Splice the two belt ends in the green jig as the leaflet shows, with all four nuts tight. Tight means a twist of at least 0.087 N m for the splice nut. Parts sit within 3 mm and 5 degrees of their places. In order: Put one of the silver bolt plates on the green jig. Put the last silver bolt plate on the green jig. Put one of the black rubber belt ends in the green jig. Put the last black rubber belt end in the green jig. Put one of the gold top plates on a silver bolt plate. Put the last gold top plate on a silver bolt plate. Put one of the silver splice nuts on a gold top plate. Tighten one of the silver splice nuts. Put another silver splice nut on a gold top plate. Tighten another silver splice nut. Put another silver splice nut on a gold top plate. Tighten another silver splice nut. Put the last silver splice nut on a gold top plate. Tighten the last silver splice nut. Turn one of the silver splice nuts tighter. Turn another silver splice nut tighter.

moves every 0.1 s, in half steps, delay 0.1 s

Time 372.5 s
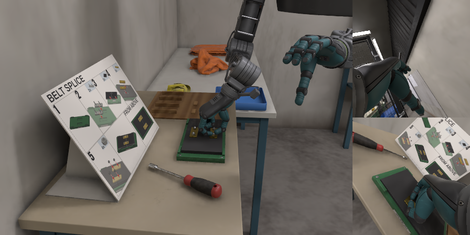C523 R522613480502600508402504479000t518535607i519556608m506545563r490544556e557566573 L552544399445557439539582542096t515512623i521394624m504394625r487393622e679547436

R500498498500486500500t500501500i500499500
R500496498500464498500t500498500i500502500
R500496498499430494500t500496501i499504500e449490553
R500498498498404492500t500496500
R498498500498392490500t500499500i499504500m500499504r500498504
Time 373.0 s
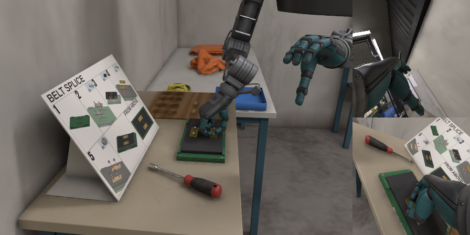C523 R522613479501600508411505456003t517533607i518557608m506545563r490544556e553565578 L552544399445557439539582542096t515512623i521394624m504394625r487393622e679547436

R502500498498390490500t500501499m500498507r500497506
R500498498498390490500m500498508r500497506
R500500498498392488500t500501500m500500506r500499505
R498498498498394488500i500500499m500500504r500500504
R500498498498396488500r500500503
